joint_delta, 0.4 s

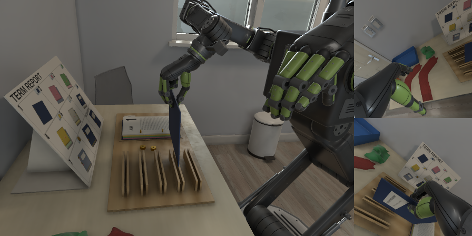R joints 112 24 -102 106 -109 85 -83, 500 -54 208, 1 0 -100, 97 -22 1, 0, tips 15 39 123, 23 52 125, 6 52 125, -10 41 58, -21 41 52. L joints 88 60 -43 112 77 -108 42, 443 299 341, 0 0 -100, -100 0 0, 96, tips 15 12 123, 21 -106 124, 4 -106 125, -13 -107 122, -28 -104 102. Torso joints 330. Base. Camera 760 540 466, -38 -82 -43, -92 39 6

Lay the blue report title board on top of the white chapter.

R531725486635492484409500t502513495i499494498m500493497r500502498l500501499 L498502500500500502498500 B500500500
